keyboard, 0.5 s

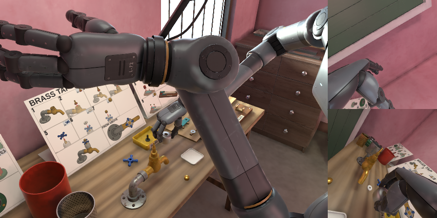R 10 624 761, -19 98 -1, -87 -17 -46, 36, tips 17 19 123, 26 71 125, 6 72 125, -13 42 56. L -157 95 332, -86 -17 49, 49 2 87, 96, tips 17 13 122, 29 -106 123, 6 -107 125, -18 -107 121. Base. Camera 721, 0 55 84, 100 0 0

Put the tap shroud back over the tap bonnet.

R> a15 r79 s52 k4 e17 j4 x15
